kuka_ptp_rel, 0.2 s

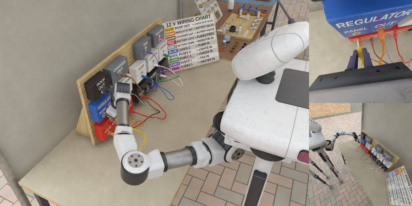R joints -54 95 78 110 98 79 120, 795 -37 195, 43 -13 -89, 0 -99 14, 16. Torso joints 662. Base. Camera 116 751 1051, 39 -69 -61, -88 -46 -4

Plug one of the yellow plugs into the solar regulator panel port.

PTP_REL {A1 0.65, A2 0.16, A3 0.04, A4 -1.31, A5 -0.43, A6 0.19, A7 0.70}
GRIP(0.3)
